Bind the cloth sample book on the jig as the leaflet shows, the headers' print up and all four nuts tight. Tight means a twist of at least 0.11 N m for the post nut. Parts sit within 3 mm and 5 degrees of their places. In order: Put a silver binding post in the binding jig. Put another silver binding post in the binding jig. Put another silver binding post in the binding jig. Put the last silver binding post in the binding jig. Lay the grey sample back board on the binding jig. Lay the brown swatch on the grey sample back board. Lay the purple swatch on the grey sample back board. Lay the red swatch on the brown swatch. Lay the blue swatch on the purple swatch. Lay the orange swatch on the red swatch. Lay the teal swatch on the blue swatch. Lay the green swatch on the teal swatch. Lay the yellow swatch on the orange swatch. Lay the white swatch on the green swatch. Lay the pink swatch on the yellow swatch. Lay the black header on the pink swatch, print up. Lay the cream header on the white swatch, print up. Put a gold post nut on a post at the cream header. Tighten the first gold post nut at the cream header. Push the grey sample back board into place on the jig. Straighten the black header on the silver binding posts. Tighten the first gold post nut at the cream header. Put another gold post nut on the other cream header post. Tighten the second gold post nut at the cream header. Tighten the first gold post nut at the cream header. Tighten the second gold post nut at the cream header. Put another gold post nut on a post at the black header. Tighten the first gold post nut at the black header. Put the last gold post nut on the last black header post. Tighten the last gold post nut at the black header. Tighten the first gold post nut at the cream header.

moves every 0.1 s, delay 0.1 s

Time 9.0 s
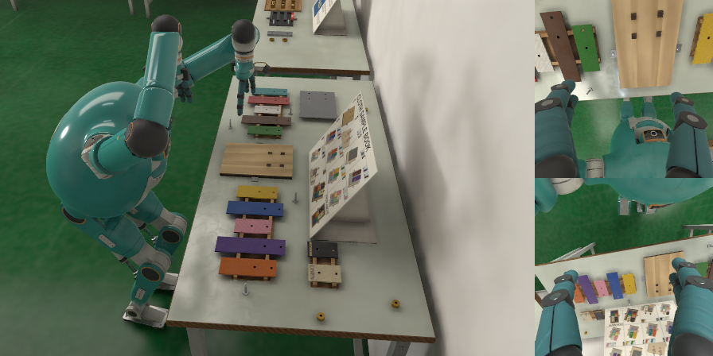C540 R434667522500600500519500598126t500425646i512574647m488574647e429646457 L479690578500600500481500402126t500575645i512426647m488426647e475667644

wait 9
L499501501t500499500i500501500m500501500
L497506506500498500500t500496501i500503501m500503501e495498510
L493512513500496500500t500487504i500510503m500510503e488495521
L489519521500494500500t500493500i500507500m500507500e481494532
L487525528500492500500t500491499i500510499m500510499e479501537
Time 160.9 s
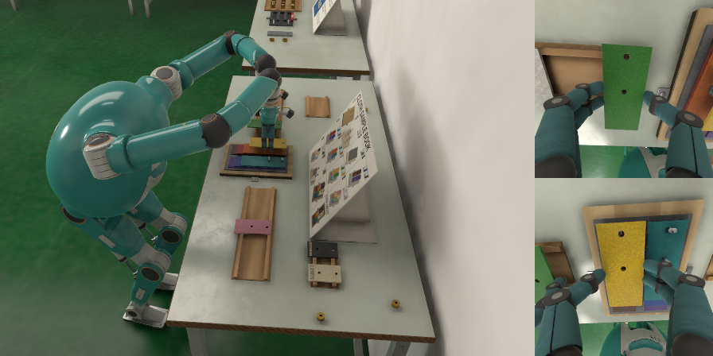C540 R499725568499600499493499400051t500465645i512534646m488534646e461673504 L496729604500600500494500400051t500534645i512466647m488466647e463680671

hold
hold
R500500500
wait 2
R500501500
R500502500
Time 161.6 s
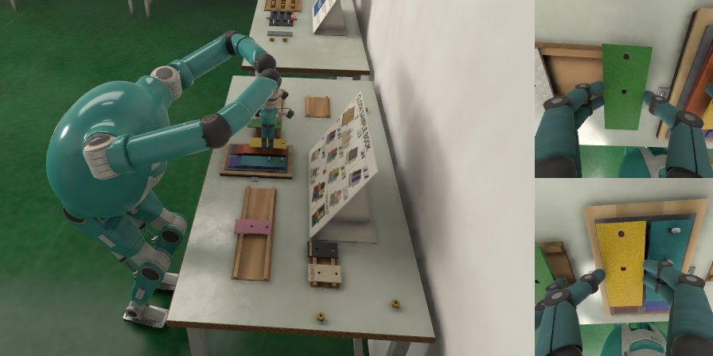C540 R499725568499600500493500400051t500465645i512534646m488534646e461673505 L496729604500600500494500400051t500534645i512466647m488466647e463680671

hold
hold
R500501500
R500502500
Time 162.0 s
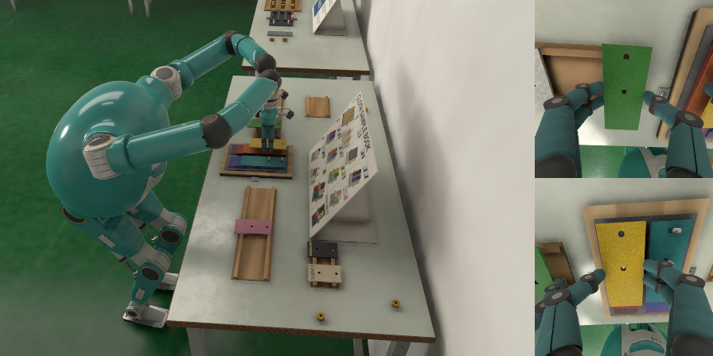C540 R499726568499600500493500400051t500465645i512534646m488534646e461673504 L496729604500600500494500400051t500534645i512466647m488466647e463680671

R500502500
R500502500
hold
hold
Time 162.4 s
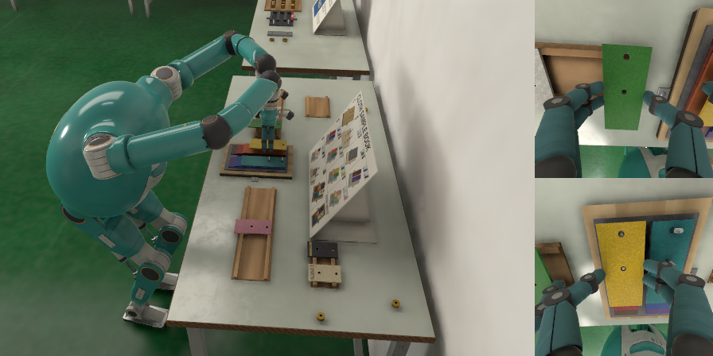C540 R499727568499600500493500400051t500465645i512534646m488534646e461674504 L496729604500600500494500400051t500534645i512466647m488466647e463680671

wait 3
R500501500
R500503500
R500504500
R500505500
R500506500
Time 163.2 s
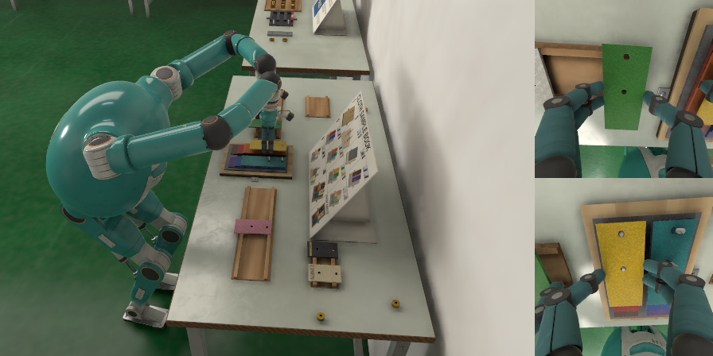C540 R499728568499600500493500400051t500465645i512534646m488534646e461675504 L496729604500600500494500400051t500534645i512466647m488466647e463680671

R500505500
R500504500
hold
R500503499
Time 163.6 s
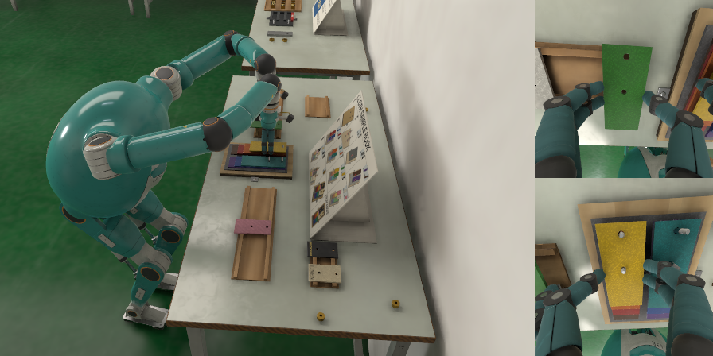C540 R499730568499600500493500400051t500465645i512534646m488534646e461675504 L496729604500600500494500400051t500534645i512466647m488466647e463680671

hold
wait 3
Rt500505499i500495499m500496499
Rt500501500i500499500m500499500
Rt500499500i500502500m500502500
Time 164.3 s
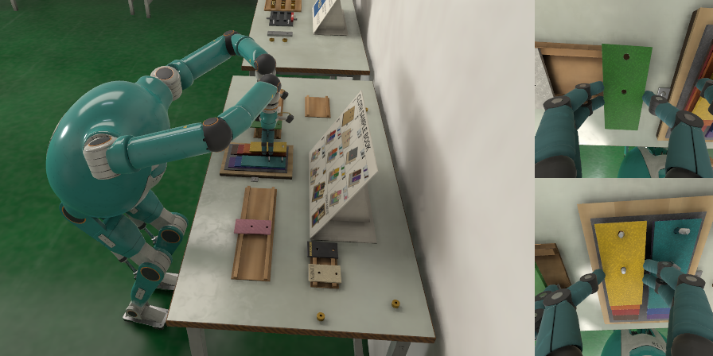C540 R498730568499600500493500400051t500465645i512534646m488534646e461676504 L495729604500600500494500400051t500534645i512466647m488466647e463680671

Rt500498500i500503500m500503500
R500502500t500498500i500503500m500503500
Rt500498500
hold
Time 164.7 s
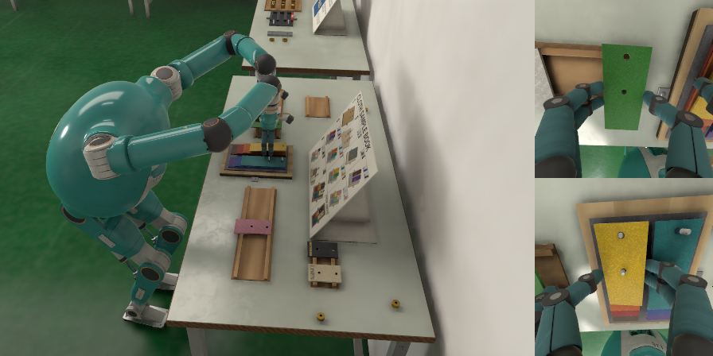C540 R499731568499600500493500400056t500463645i512536646m488536646e462676504 L496729604500600500494500400051t500534645i512466647m488466647e463680671

Rm500501500
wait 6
R499500501
hold
R499500501
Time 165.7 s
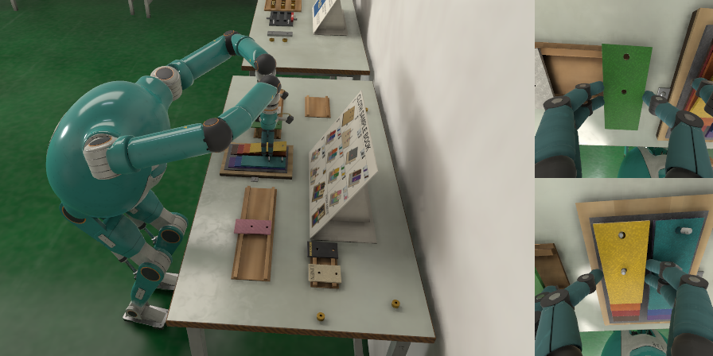C540 R498731568499600500493500400058t500462645i512537646m488537646e462676504 L496729604500600500494500400051t500534645i512466647m488466647e463680671

R499500501
hold
hold
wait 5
R500492500
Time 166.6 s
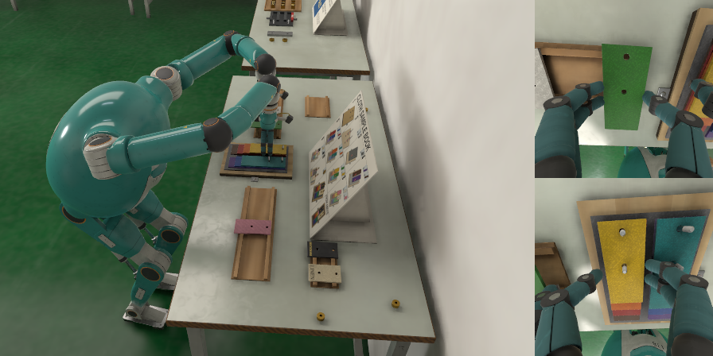C540 R498731569499600500493500400058t500462645i512537646m488537646e462676504 L496729604500600500494500400051t500534645i512466647m488466647e463680671

R500485500
R500482499
R500483496t500498500i500502500m500502500
R498488483e497491483
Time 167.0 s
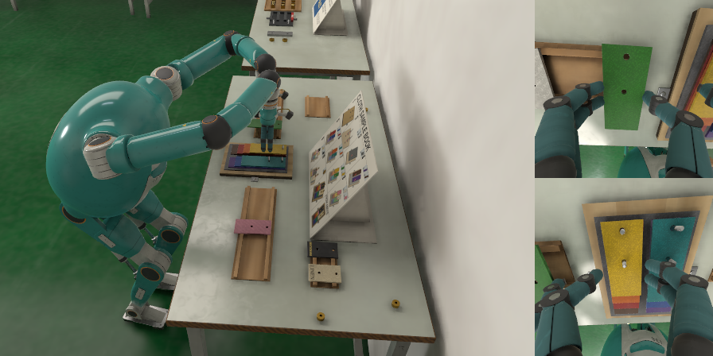C540 R498725568499600500493500400058t500462645i512537646m488537646e461674504 L496729604500600500494500400051t500534645i512466647m488466647e463680671

R496494468t500497500i500504500m500503500e497493467 L500498498
R495496460e496496461 L501485487
R495496459e494497460 L502474475
R495500458 L502482467
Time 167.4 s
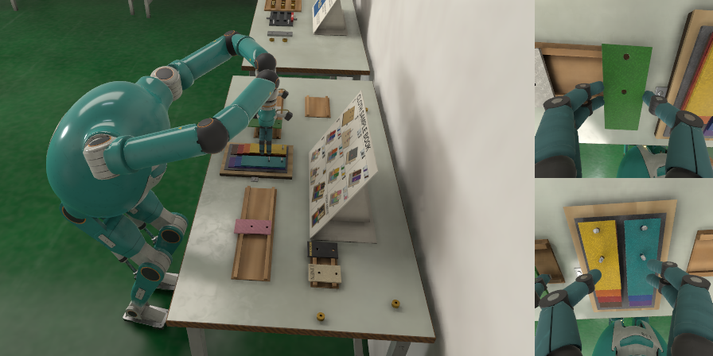C540 R497721557500600500493500400064t500459645i512540646m488540646e459670492 L496726602500600500494500400051t500534645i512466647m488466647e464680669

R495501459 L502495462
R495505458 L502502460
R496506457 L501501460e519498466
R496505456 L500501461e516497466
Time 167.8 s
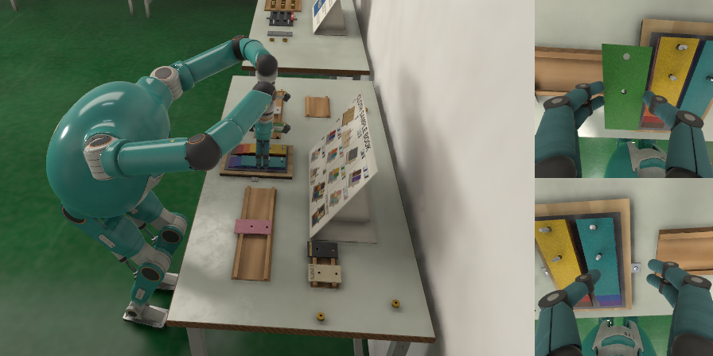C540 R494722538499600500493500400065t500459645i512541646m488540646e455671475 L497722586500600500494500400051t500534645i512466647m488466647e474679655

R495504456e483502465 L500502462e514499467
R495503457e481501466 L501502462500499500500
R495502457500500500500e480501468 L501500460
R495505457e479504470 L500501460
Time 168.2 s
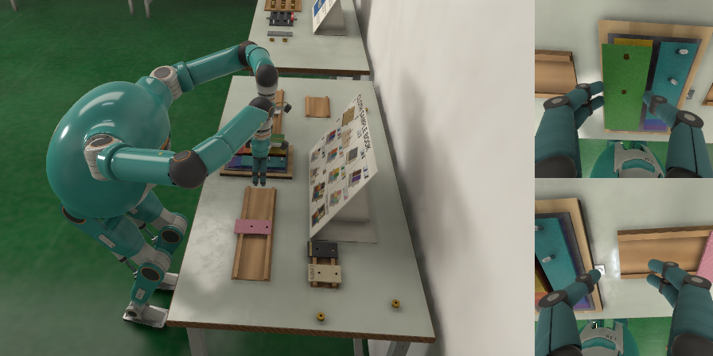C540 R492724519499600500493500400065t500459645i512541646m488540646e448672459 L497722569500600500494500400051t500534645i512466647m488466647e480678640

R495504457 L501500463
R495504457 L501502475
R496504457 L501505487
R496505458 L501507493
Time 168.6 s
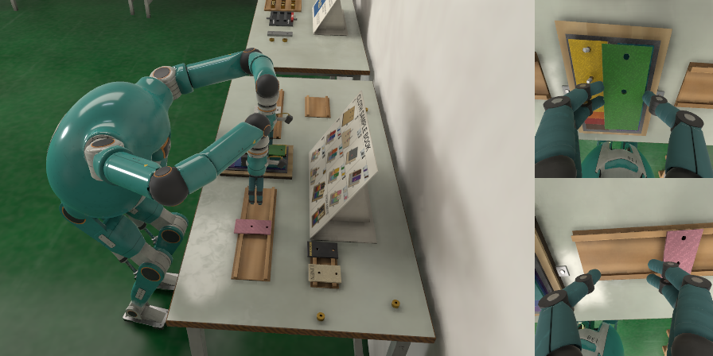C540 R490726499499600500493500400065t500459645i512541646m488540646e438674446 L497723553500600501495501400051t500534645i512466647m488466647e484678626

R496505460 L501506493
R496507469
R498509480 L500501499
R499510486
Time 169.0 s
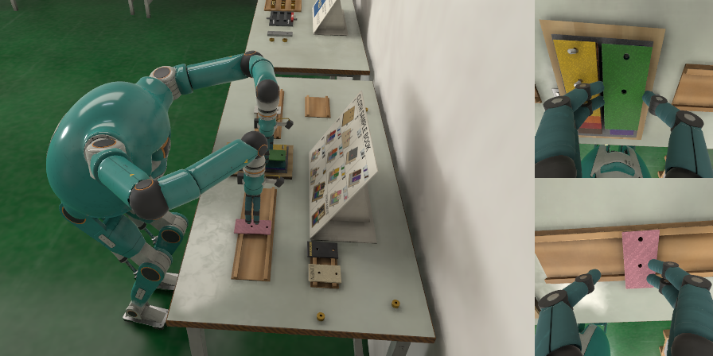C540 R488728483499600500493500400065t500459645i512541646m488540646e429677438 L497725551500600500495500400051t500534645i512466647m488466647e484680623

R499509487e491500494
R499506492
hold
R500500500
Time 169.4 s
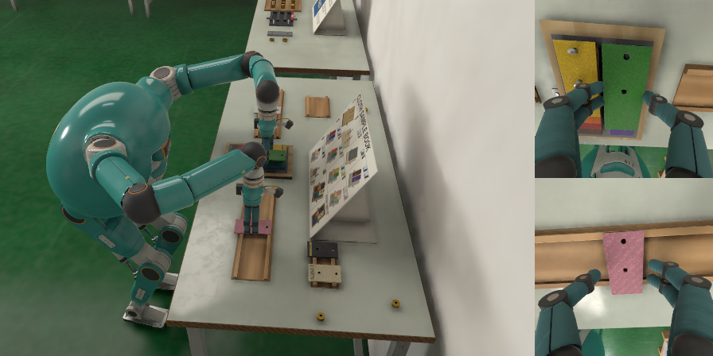C540 R487732477499600500493500400065t500459645i512541646m488540646e426677436 L497726551500600500495500400051t500534645i512466647m488466647e484680623

hold
hold
L500502500500500499500
L500504500
hold
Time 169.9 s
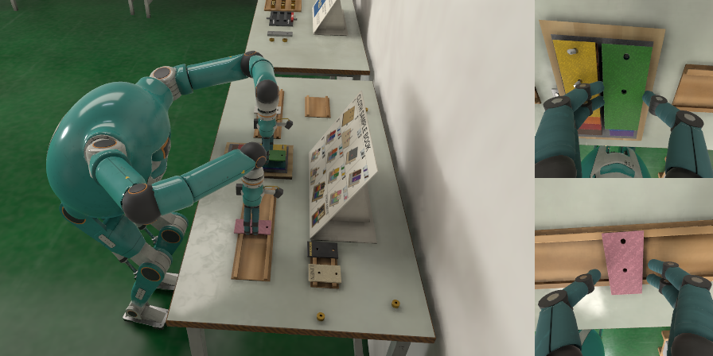C540 R487732477499600500493500400065t500459645i512541646m488540646e426677436 L497726551501600500494500400051t500534645i512466647m488466647e484680623

hold
L501501500
hold
L500502500
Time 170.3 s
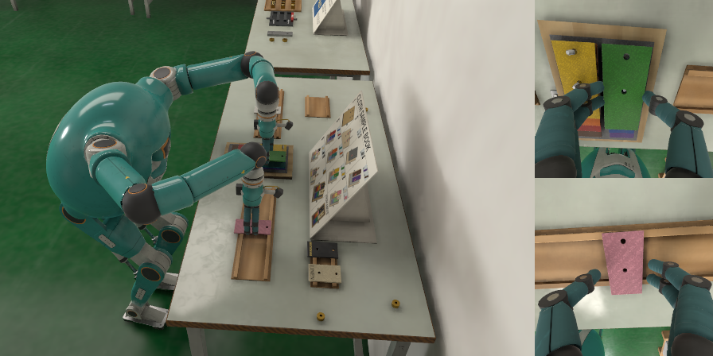C540 R487732477499600500493500400065t500459645i512541646m488540646e426677436 L498727551501600500495500400051t500534645i512466647m488466647e484680623

L500502499
hold
hold
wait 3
L500503501
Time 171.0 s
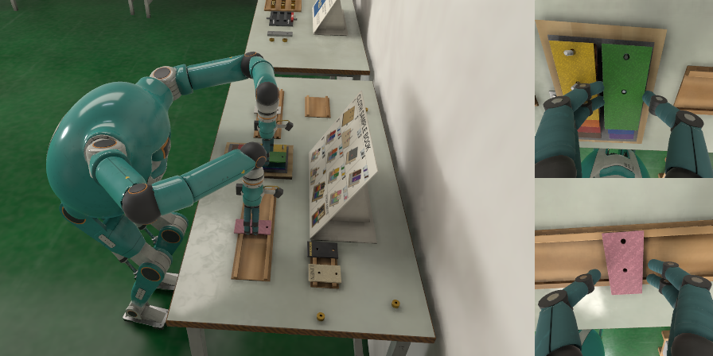C540 R487732477499600500493500400065t500459645i512541646m488540646e426677436 L498727551501600500495500400051t500534645i512466647m488466647e484681623

L499505501
L499506501
L500505500
L500503500
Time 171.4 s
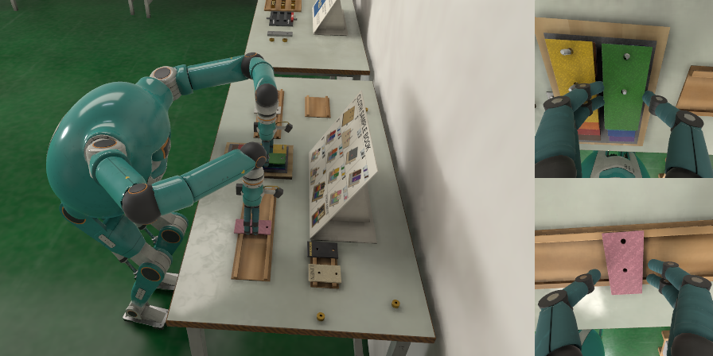C540 R487732477499600500493500400065t500459645i512541646m488540646e426677436 L497729551501600500495500400051t500534645i512466647m488466647e484682624

hold
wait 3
Lt500494499i500505499m500504500
Lt500499500i500501500m500501500
Lt500502500i500498500m500499500
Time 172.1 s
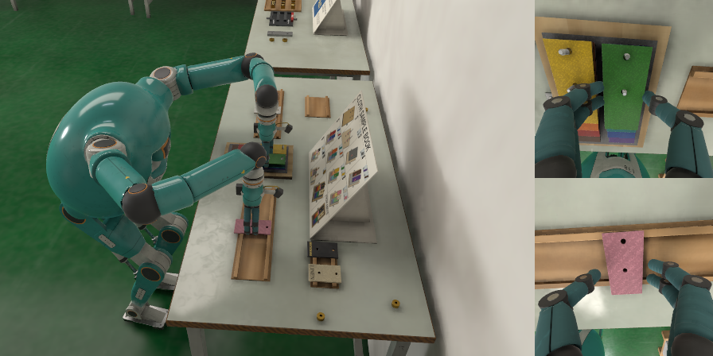C540 R487732477499600500493500400065t500459645i512541646m488540646e426677436 L497730551501600500495500400052t500534645i512466647m488465647e485682624

Lt500503500i500497500m500497500
Lt500503500i500496500m500496500
hold
Lt500502500m500498500
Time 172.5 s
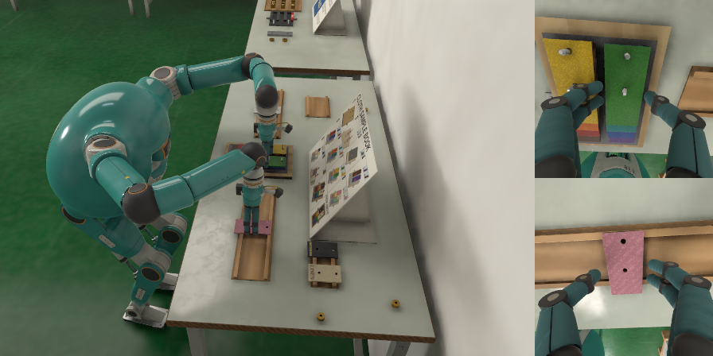C540 R487732477499600500493500400065t500459645i512541646m488540646e426677436 L497730551501600500495500400058t500538646i512463647m488463647e484682624

hold
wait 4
L500493500
L500486501
L500482500
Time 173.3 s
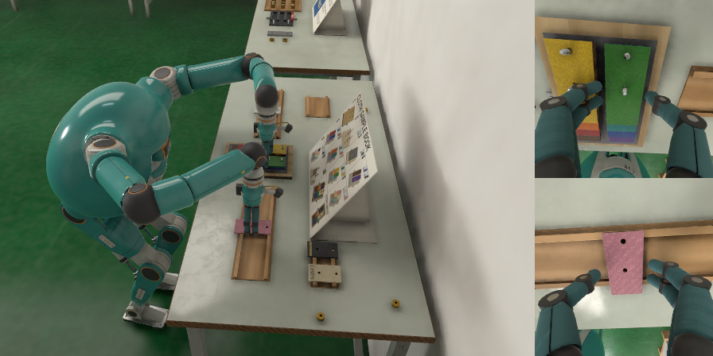C540 R487732477499600500493500400065t500459645i512541646m488540646e426677436 L497729551501600500495500400060t500539645i512462647m488462647e484681624

L501483502t500502500i500499500m500499500
L501489516
L501495531t500503500i500498500m500498500
L500496539i500498500m500498500e492496537
